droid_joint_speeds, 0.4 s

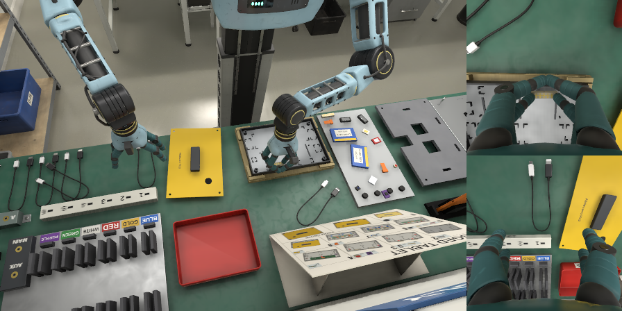R joints 74 92 -98 114 80 -68 -65, 358 -421 941, 0 0 -100, 0 100 0, 112, tips 19 -66 131, 19 66 131, -19 66 131, -19 -66 131. L joints 42 13 -75 92 -148 88 -17, 420 -11 860, 21 1 -98, 2 -100 0, 0, tips 19 7 126, 19 -3 124, -19 -23 131, -19 23 131. Torso joints 800. Base. Camera 801 -274 1631, -49 14 -86, 20 98 5

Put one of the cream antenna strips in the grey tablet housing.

[0.00, 0.00, 0.00, 0.00, 0.00, 0.00, 0.00, 0.00, 0.000, 0.000, 0.000, 0.000, 0.000, 0.000, 0.000, 0.000, 0.000, 0.000, 0.000, 0.000, 0.00, 0.01, 0.00, 0.00, 0.00, 0.00, 0.00, 1.00, 0.000, 0.000, 0.000, 0.000, 0.000, 0.000, 0.000, 0.000, 0.000, 0.000, 0.000, 0.000, 0.000, 0.000, 0.000, 0.000]
